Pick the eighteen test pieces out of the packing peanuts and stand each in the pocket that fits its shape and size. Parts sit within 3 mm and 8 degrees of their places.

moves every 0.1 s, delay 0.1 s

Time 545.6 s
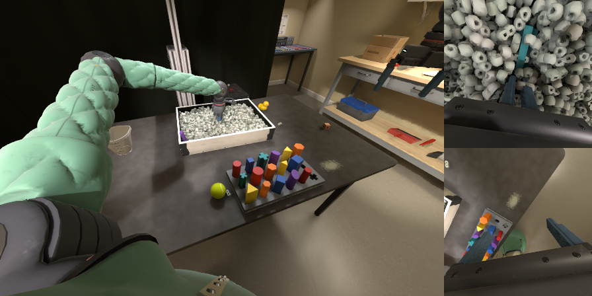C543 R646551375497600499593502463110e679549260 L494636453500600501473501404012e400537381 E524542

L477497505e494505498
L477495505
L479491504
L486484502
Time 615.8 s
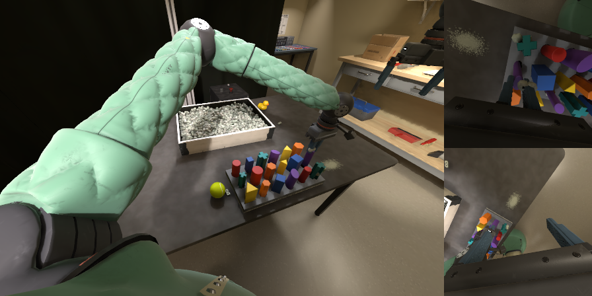C543 R646550375497600499593502463110e677549262 L597616369501600500405501468019e479518381 E524542

hold
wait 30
L499497499
hold
L499498499500498502500
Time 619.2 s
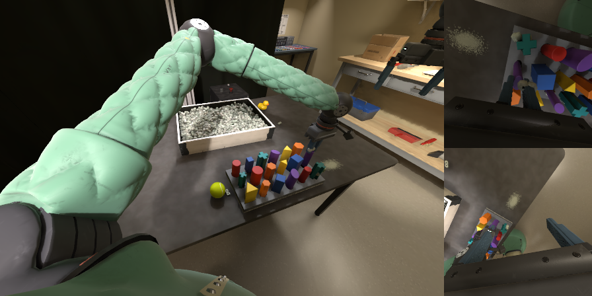C543 R646550375497600499593502463110e677549261 L597616369501600500405501468019e479518381 E524542

L499499499500497504500
L499501499
L499503499
L498505499
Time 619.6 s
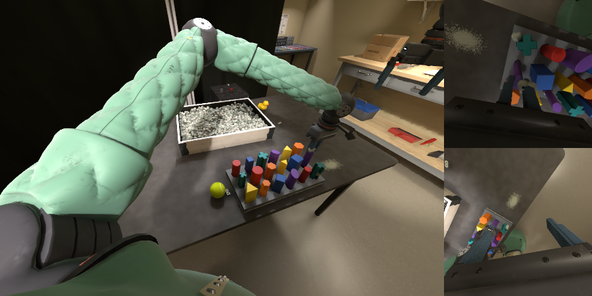C543 R646550375497600499593502463110e677549262 L597617369498600500406498466019e481518380 E524542

L498504499
L499504499
L499503499
L499503499
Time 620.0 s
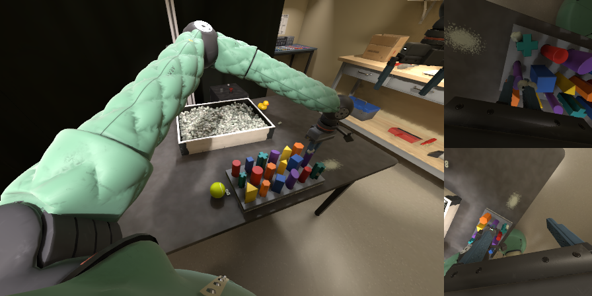C543 R646550375497600499593502463110e677549262 L597619368498600500406498466019e482519381 E524542

L499503499
L499504499e508509500
L499505499e508509500
L499504499e508509500
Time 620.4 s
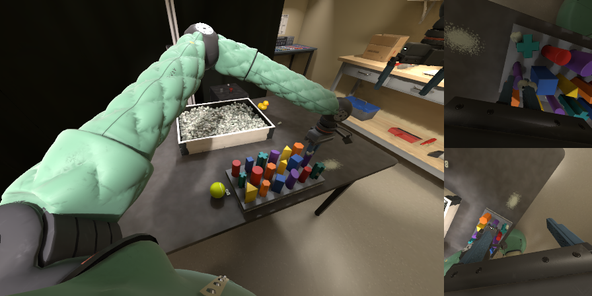C543 R646550375497600499593502463110e677549261 L597621368498600500406498466019e482520381 E524542

L499502499
L499500500
L498500500500500500515
L498499500500500500508
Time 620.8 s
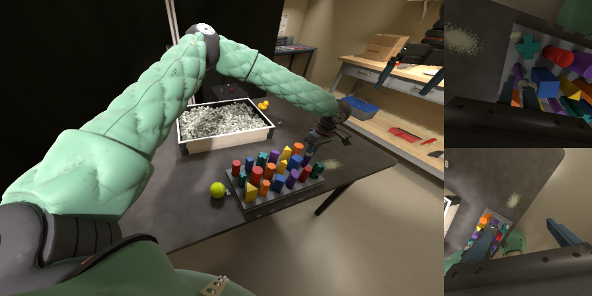C543 R646549375497600499593502463110e677549262 L597623368497600500406498466019e483520381 E524542

hold
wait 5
L499499499
hold
L499498498
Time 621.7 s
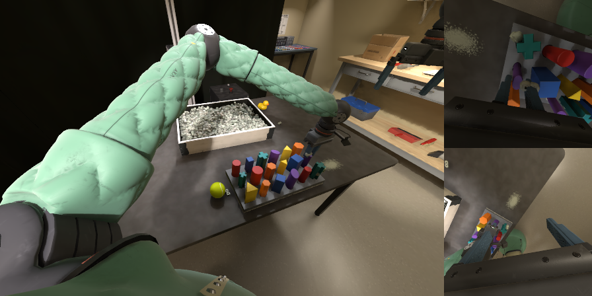C543 R646549375497600499593502463110e677549262 L597623368497600500406498466027e483521381 E524542

hold
hold
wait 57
L499490499
L499481500
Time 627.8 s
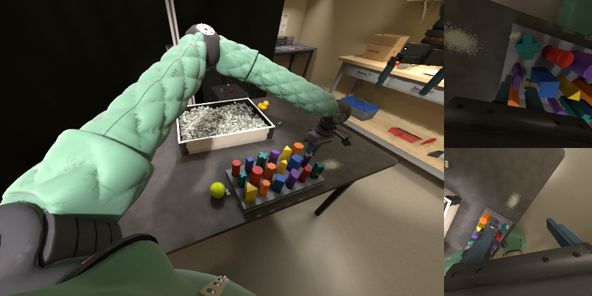C543 R646549375497600499593502463110e677549262 L597623368497600500406498466027e483521381 E524542

L496471503e497493499
L491467509500500500524e491491500
L480472523e480495504
L469484536e471503508
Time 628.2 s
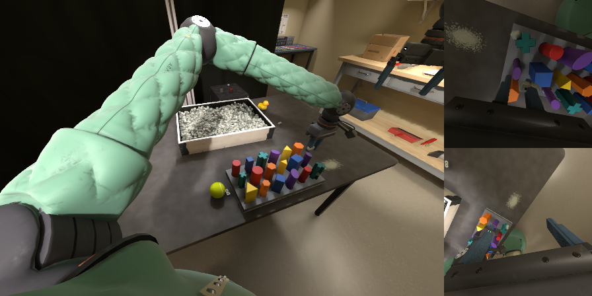C543 R646550375497600499593503463110e677549262 L596613370497600501406498466027e479516380 E524542

L463492544499500499500e467507509
L462496544e467509509
L462498543e470510508
L463497543501500500500e472511507
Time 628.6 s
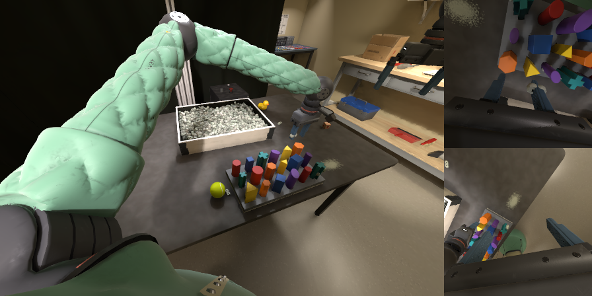C543 R646549375497600499593502463110e678549262 L583609386498600499406498466051e464515383 E524542

L464498544e474513506
L464499545e475513505
L463500546e476512504
L461499547500500499500e476513504
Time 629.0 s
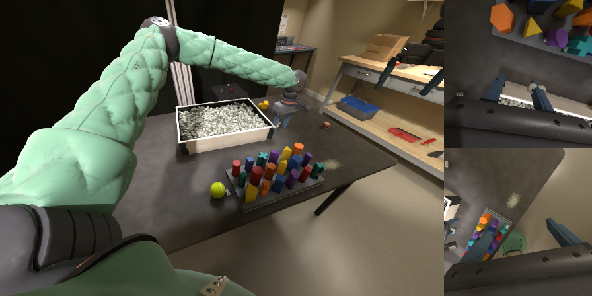C543 R646549375497600499593502463110e678549261 L568609405498600500406499466051e450517385 E524542

L461499544e477512503
L463499542e482513503
L464501542e486515503
L465506543e489519504
